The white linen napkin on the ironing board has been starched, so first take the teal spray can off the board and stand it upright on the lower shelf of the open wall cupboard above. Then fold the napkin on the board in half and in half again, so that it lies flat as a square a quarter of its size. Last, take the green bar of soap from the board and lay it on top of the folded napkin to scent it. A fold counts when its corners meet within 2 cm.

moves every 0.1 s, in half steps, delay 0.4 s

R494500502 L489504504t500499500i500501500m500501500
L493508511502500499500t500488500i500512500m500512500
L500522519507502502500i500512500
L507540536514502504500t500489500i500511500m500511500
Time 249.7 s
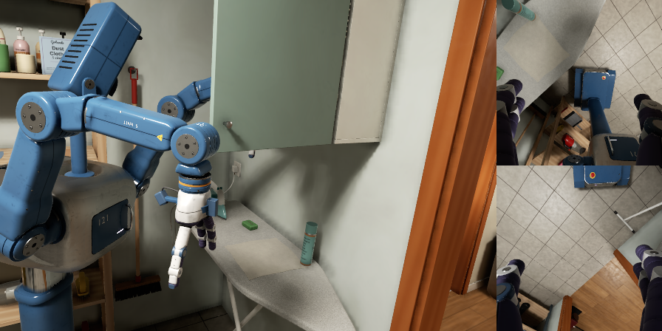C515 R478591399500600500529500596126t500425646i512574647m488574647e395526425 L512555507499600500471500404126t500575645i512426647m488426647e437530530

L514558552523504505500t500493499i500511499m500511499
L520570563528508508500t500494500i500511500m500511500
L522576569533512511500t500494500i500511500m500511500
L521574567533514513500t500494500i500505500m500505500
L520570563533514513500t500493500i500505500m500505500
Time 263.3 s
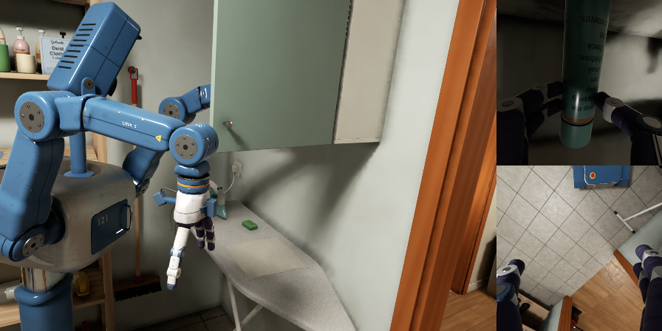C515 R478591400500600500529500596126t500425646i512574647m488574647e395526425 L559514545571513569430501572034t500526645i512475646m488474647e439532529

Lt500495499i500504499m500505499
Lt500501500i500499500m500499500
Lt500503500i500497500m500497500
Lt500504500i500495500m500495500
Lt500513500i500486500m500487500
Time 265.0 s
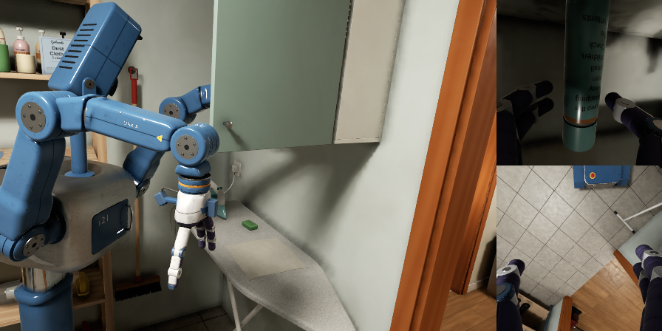C515 R478591400499600500529500596126t500425646i512574647m488574647e395526425 L558514544571513569430500572062t500540646i512461647m488461647e437531528

L438562490492472500500t500491499i500507499m500507499
L459588502486476496500t500496500i500504500m500504500
L473590515479480492500t500488498i500510499m500510499
L476578522471480488500t500501500i500499500m500499500
L476562522471480486500i500499500
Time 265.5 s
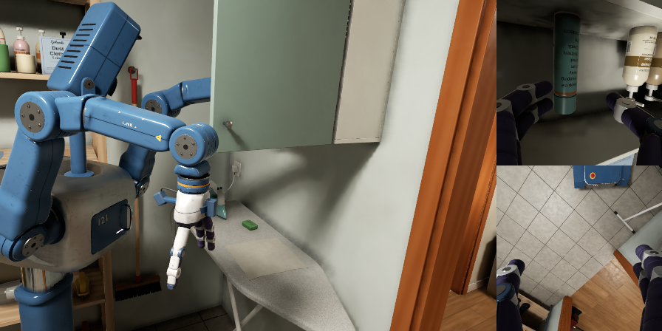C515 R478590399500600500529500596126t500425646i512574647m488574647e395526425 L538516534559513580420501560060t500539646i512462647m488462647e426527519

L476556522471480486500m500496500
L475554520471480486500
L476550518471478486500
L478548517471478486500i500499500
L478546515471478486500
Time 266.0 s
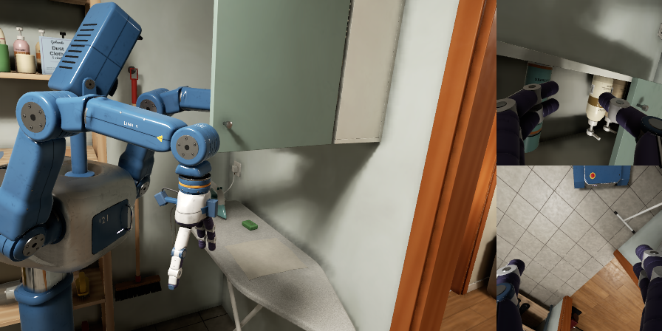C515 R478590400500600500529500596126t500425646i512574647m488574647e395526425 L532538538545527585411520541051t500534645i512466646m488466646e424527520

L475544514472476486500
L474544512475474487500
L480546510475474487500
L484546509473476488500
L487550506473476488500
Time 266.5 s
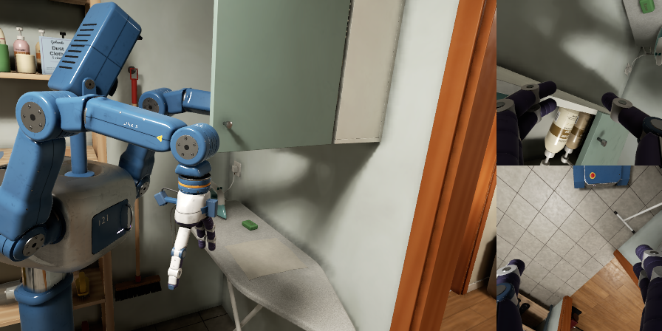C515 R478591400500600500529500596126t500425646i512574647m488574647e395526425 L527551542533544583410540515053t500535645i512465646m488465646e425526523

L489550506475476487500
L493554504475474487500
L496554501475474487500
L500554500473472488500
L504556499473472488500
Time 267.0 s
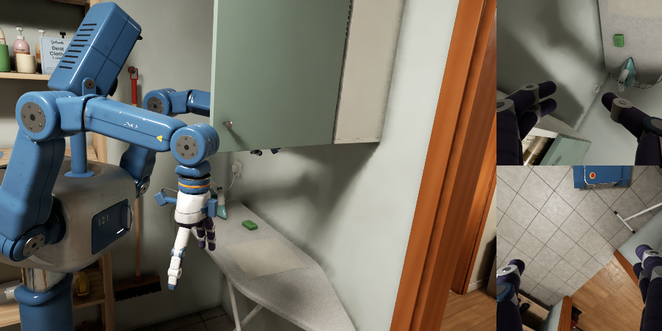C515 R478590400500600500529500596126t500425646i512574647m488574647e395526425 L523565544521560577415550484053t500535645i512465646m488465646e429527527

L506556498476474489500
L508558498476474489500
L512556498477472488500
L514560498476472489500
L516560497476472491500
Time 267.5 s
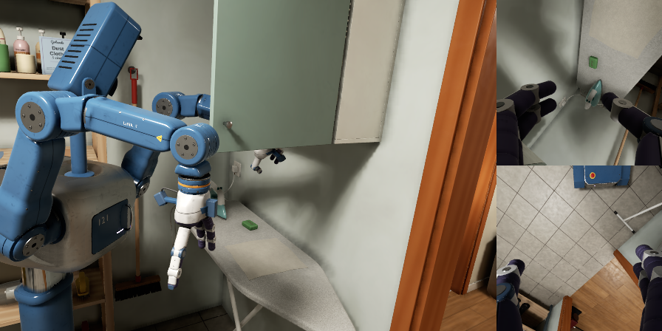C515 R478590400500600500529500596126t500425646i512574647m488574647e395526425 L524580544510575565430552451053t500535645i512465646m488465646e436529531

L518560497478470490500
L518560498478470490500
L519560500478472490500
L521560502478470490500
L521560502480468490500
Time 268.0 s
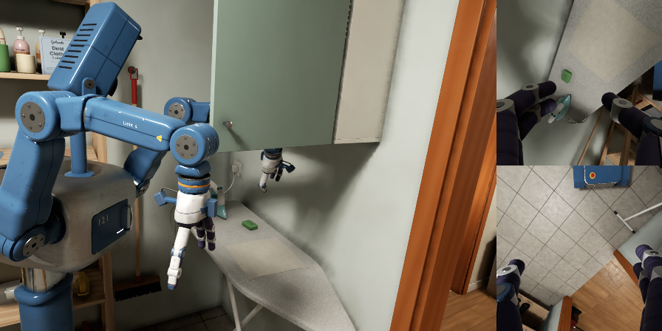C515 R478590400500600500529500596126t500425646i512574647m488574647e395526425 L528597542503587550450544425053t500535645i512465646m488465646e445534536

L522560504480468490500
L522564504481468491500
L521564506482468491500
L519562507483466493500
L518564509483466493500
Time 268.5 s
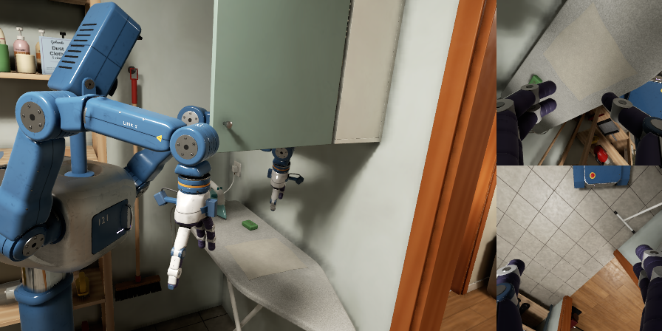C515 R478590400500600500529500596126t500425646i512574647m488574647e395526425 L535614541499595532478531408053t500535645i512465646m488465646e454542542

L516566510485466492500
L514572512486464494500
L513576515486464494500
L512582517486466496500
L509588516488470495500
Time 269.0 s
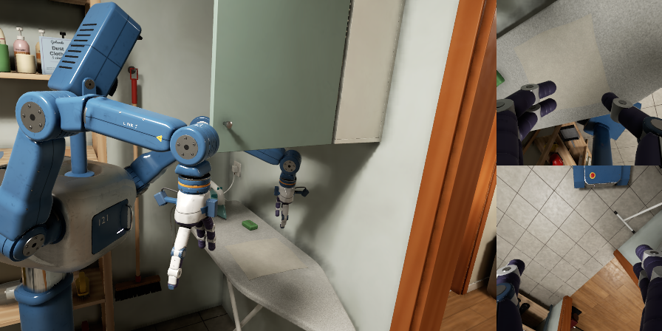C515 R478590400500600500529500596126t500425646i512574647m488574647e395526425 L542632542498599516509516402053t500535645i512465646m488465646e462551547

L502574514492478496500
L495556510497486497500
L492532507
L491514505
L493502504
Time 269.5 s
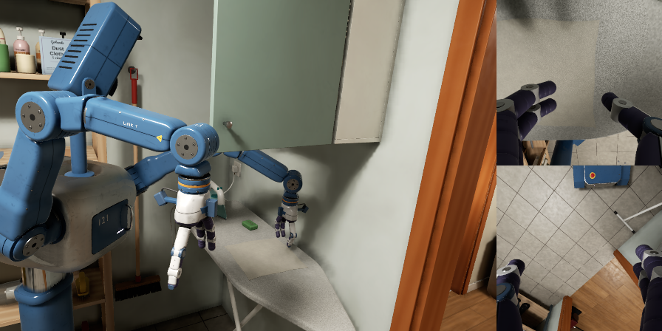C515 R478590400500600500529500596126t500425646i512574647m488574647e395526425 L547654544498600503538503408053t500536645i512465646m488465646e469563551

hold
hold
hold
hold
hold
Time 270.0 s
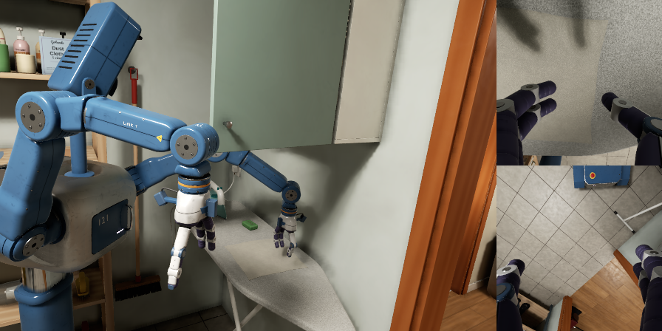C515 R478590400500600500529500596126t500425646i512574647m488574647e395526425 L547661545499600502542502409053t500536645i512465646m488465646e470565551

L492510500
L493524498
L493540498
L492548496
L493546498
L492536502
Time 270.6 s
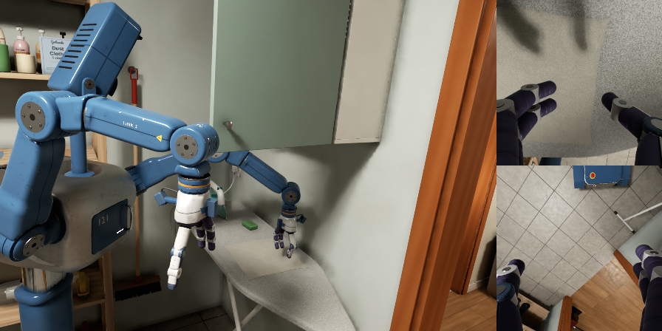C515 R478590400500600500529500596126t500425646i512574647m488574647e395526425 L547663544499600502541502409053t500536645i512465646m488465646e471566550

L491524505
L493512504
hold
L493498504
hold
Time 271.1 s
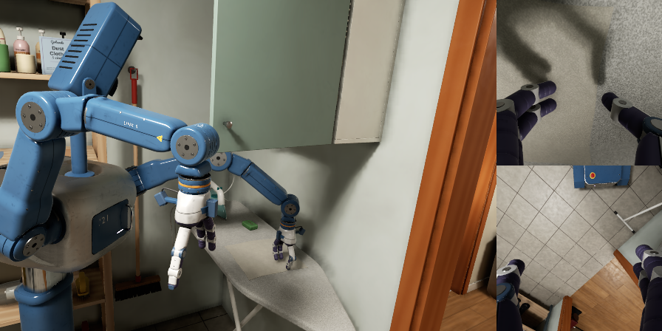C515 R478591400500600500529500596126t500425646i512574647m488574647e395526425 L547674543499600502541502409053t500536645i512465646m488465646e473572548

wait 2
L493500504
L493502504
L493504504
L493504504
L493506504
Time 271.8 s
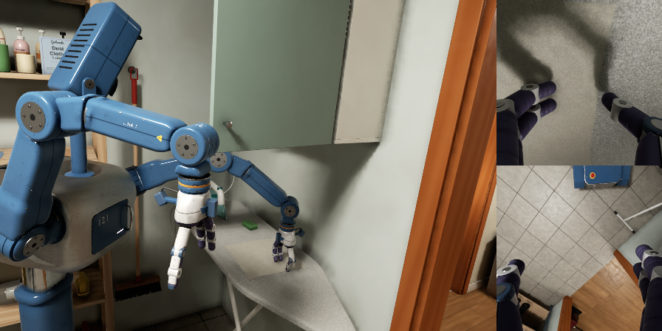C515 R478590400500600500529500596126t500425646i512574647m488574647e395526425 L547675543499600502541502409053t500536645i512465646m488465646e474573548

L493506504
L493506504
hold
Lt500501501
L492506507
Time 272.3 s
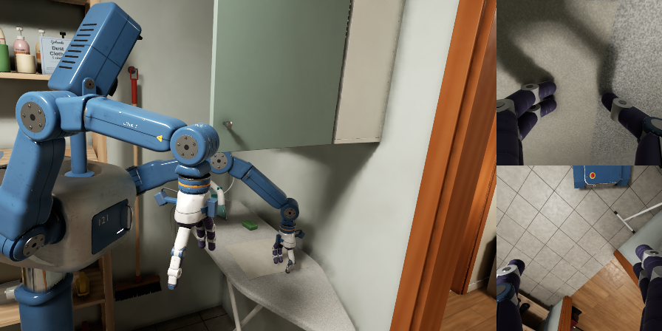C515 R478590400500600500529500596126t500425646i512574647m488574647e395526425 L547677543499600502541502409053t500535645i512465646m488465646e474574548

Lt500494500i500505500m500504500
L490506509t500486497i500511499m500511499
L490506509503498501500t500475493i500519496m500519496
L490506509t500473491i500523495m500523495
Lt500507502i500499501m500499501
L494500506t500516506i500493504m500493504
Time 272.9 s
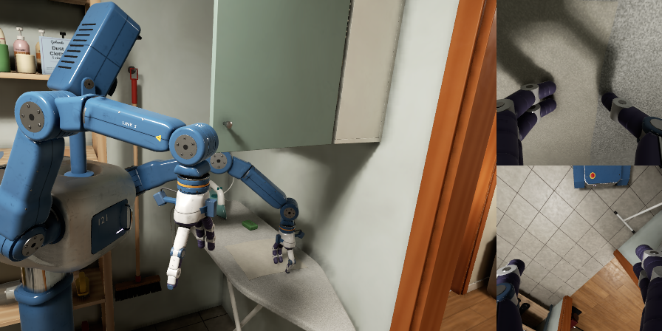C515 R478590400500600500529500596126t500425646i512574647m488574647e395526425 L547677543500600502542501409052t500534645i512466646m488466646e474574548

L492500507t500517506i500488504m500488504
L491504511t500506503i500492504m500492504
L489508512
L491508511i500498501m500497501
L491508511t500488497i500509498m500508498
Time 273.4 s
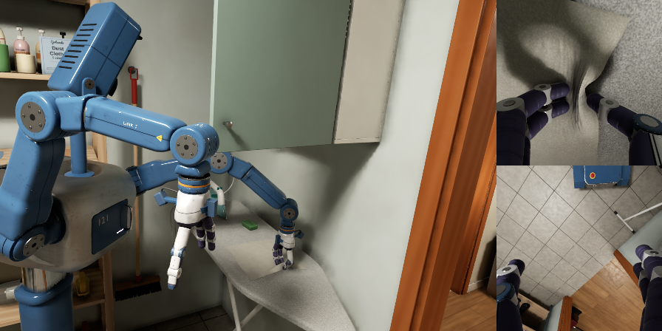C515 R478590399500600500529500596126t500425646i512574647m488574647e395526425 L547677544499600503542503409029t500524644i512477646m488477645e474574549

L489508512t500476491i500518494m500517494
L489506512503500501500t500466484i500526490m500526490
L492504509t500474486i500524490m500524490
L494500506503498501500t500487494i500514495m500514495
L492500507t500492498i500510498m500510498
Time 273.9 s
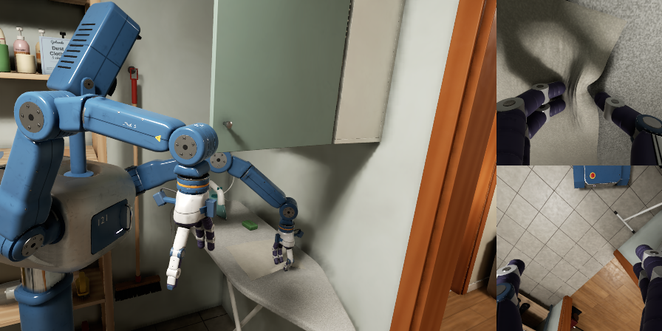C515 R478590399500600500529500596126t500425646i512574647m488574647e395526425 L546677545500600502542502409027t500522644i512478646m488478646e474574550

L490502509t500493498i500508498m500508498
L491504511t500490496i500511496m500511496
L491506511503500501500t500489496i500511496m500511496
L491506511t500486494i500513495m500514495
L489506512t500480489i500518491m500518491
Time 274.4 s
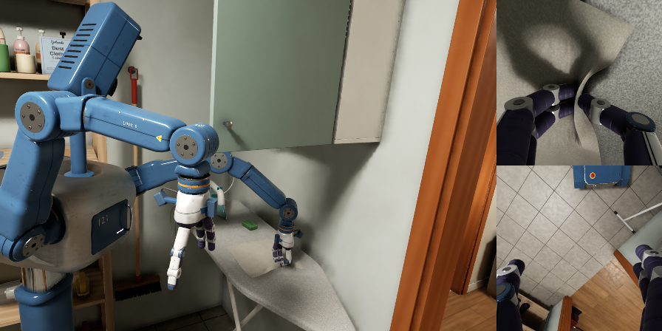C515 R478590399500600500529500596126t500425646i512574647m488574647e395526425 L546678546499600504542504409000t500507640i512490644m488490643e474574550

Lt500479488i500519491m500519491
L489506512t500478487i500520490m500520490
L489506512
L490506514
L490506514
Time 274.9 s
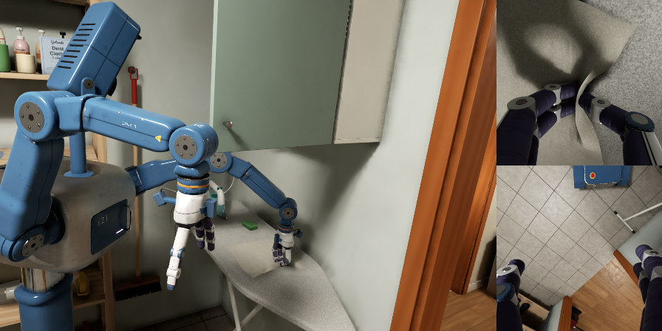C515 R478591399500600500529500596126t500425646i512574647m488574647e395526425 L545677547499600504542505409000t500507641i512491644m488491644e474574550

L489506512
hold
hold
L492494509
L490490509
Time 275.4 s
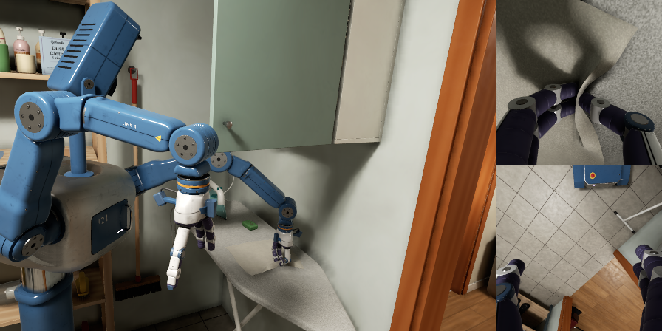C515 R478590399500600500529500596126t500425646i512574647m488574647e395526425 L545677547499600504542505409000t500507641i512491644m488491644e474574551

L492480509
L490470509t500478487
L488462510
L489460512
L490466514
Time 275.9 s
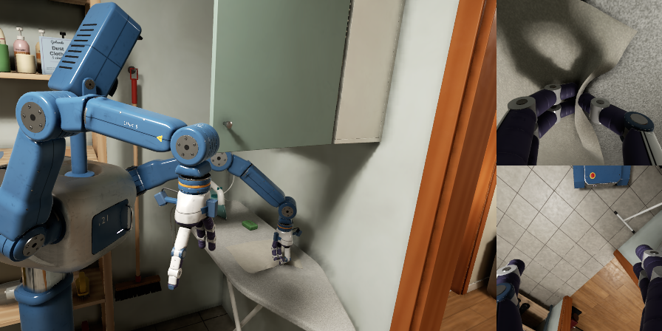C515 R478590400499600500529500596126t500425646i512574647m488574647e395526425 L545676548498600504542505409000t500507641i512491644m488491644e473572551

L490474514503500501500
hold
hold
hold
hold
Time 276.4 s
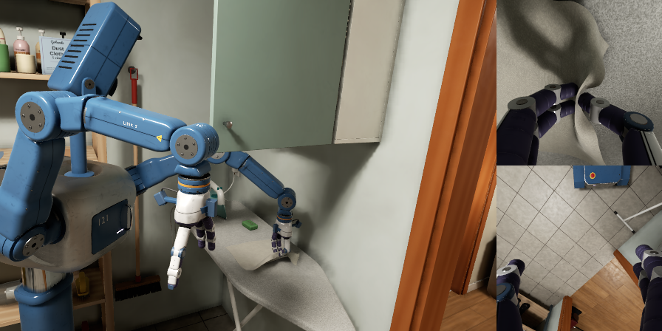C515 R478590400500600500529500596126t500425646i512574647m488574647e395526425 L544668550498600505541505409000t500507641i512491644m488490645e470567554

hold
L495496504
hold
hold
L493498504
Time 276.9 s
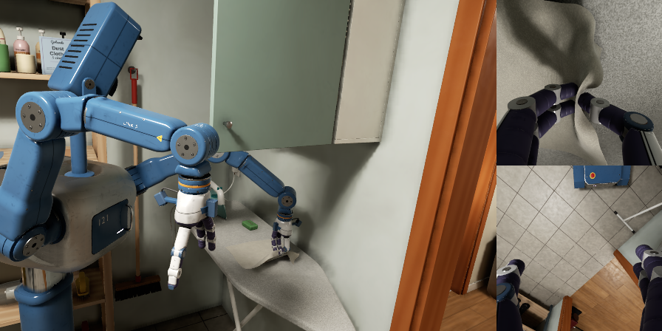C515 R478590400500600500529500596126t500425646i512574647m488574647e395526425 L544667550498600505541506409000t500507641i512491644m488490645e470567554

hold
hold
hold
hold
hold
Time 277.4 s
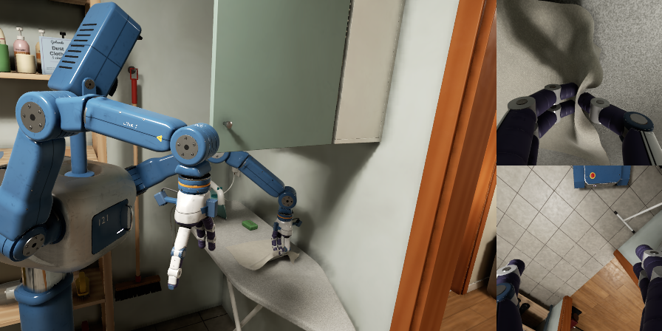C515 R478590400500600500529500596126t500425646i512574647m488574647e395526425 L544667550498600505541506409000t500507641i512491644m488490645e470567554

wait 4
L494502502
L496508499
L497514497
L498518492
L499522490
L501522489
L498518492t500485493i500514494m500514494
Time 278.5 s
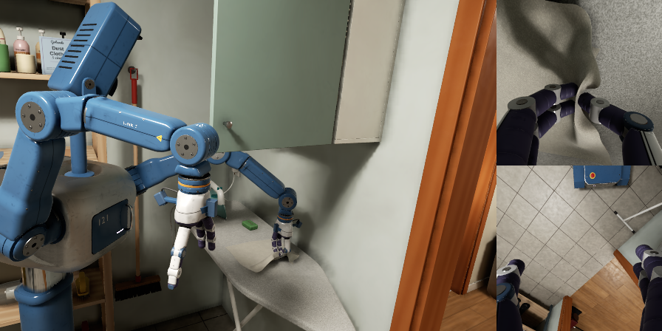C515 R478590400500600500529500596126t500425646i512574647m488574647e395526425 L544669549498600505541506409000t500507641i512491644m488490645e471568552

L496512495t500502501i500500499m500500499
L495506497t500515504i500488502m500488502
L497500499t500515505i500489502m500489502
L497496499t500519504i500484502m500484502
L495496497t500508502i500493501m500493501
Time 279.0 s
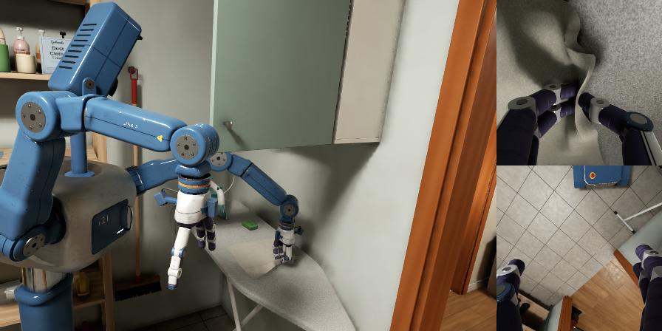C515 R478590400500600500529500596126t500425646i512574647m488574647e395526425 L546675546497600505541506409000t500507641i512490645m488490645e473573549

L495496497t500509500i500491500m500491500
L496494499t500504500i500495500m500496500
L494490500t500507500i500492500m500493500
L494486500i500495500
L494478502
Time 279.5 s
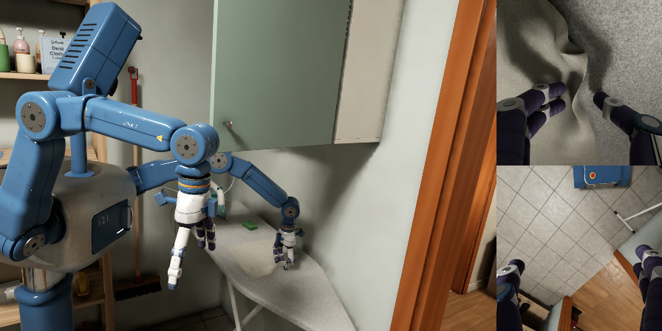C515 R478590400500600500529500596126t500425646i512574647m488574647e395526425 L547675544498600505541506409034t500526646i512475647m488475647e474574547

L493472504
L492464507
L490464509500498500500
L492476509
L494490506
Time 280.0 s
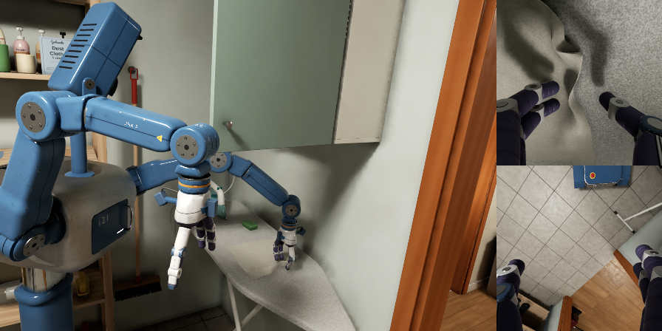C515 R478590400500600500529500596126t500425646i512574647m488574647e395526425 L547671543498600505541505409047t500533646i512468647m488469647e473572547

hold
hold
R496494501 L491492505
R494482502e550510484 L491480505e519534479
R494466502e550492484 L491464505e521518479
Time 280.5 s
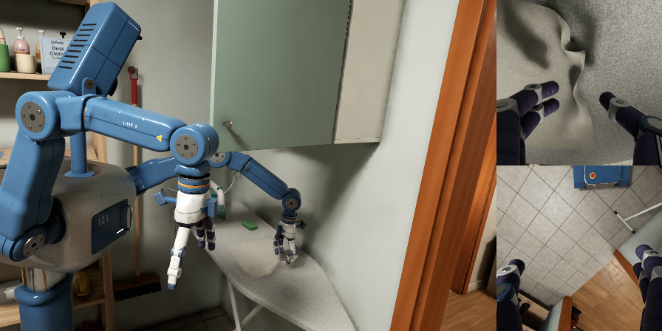C515 R478590400500600500529500596126t500425646i512574647m488574647e395526425 L547667544498600505542505409048t500533646i512468647m488468647e472569548

R494452502e550482484 L493450504e521506479
R494446502e550482484 L493446504e519504479
R496448501e550482484 L493448504e519504479
R496456501e550484484 L491454505e521508479
R496456501e550484484 L491454505e521510479
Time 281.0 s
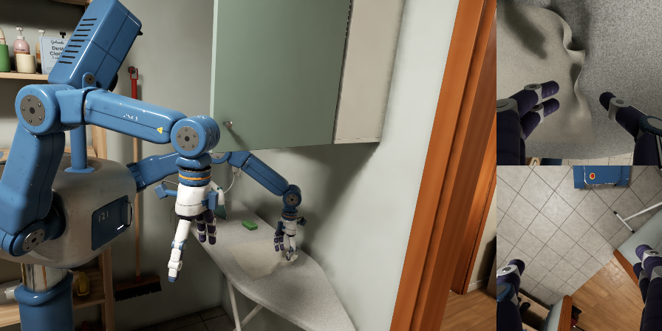C515 R478584400499600500529500596126t500425646i512574647m488574647e395520425 L547661544498600505542505409048t500533646i512468647m488468647e472563548

R494456502e550484484 L491456505e522510476
R494460502e552484484 L491460505e522514476
R494472502e552486484 L491472505e526522475
R496484501e552500484 L491486505
R496496501
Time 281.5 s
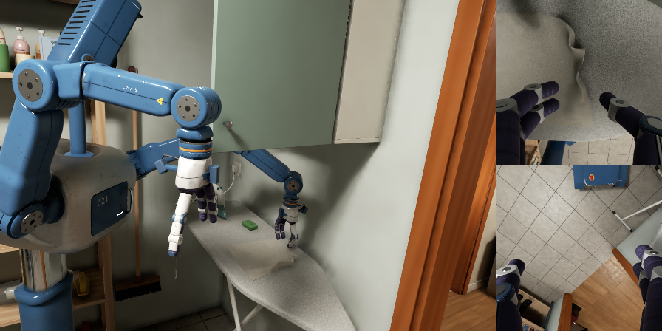C515 R478572400500600500529500596126t500425646i512574647m488574647e395509425 L547648544498600505542505409048t500533646i512468647m488468647e471551549

hold
hold
hold
L490496507500504500500
L488498510500510500500
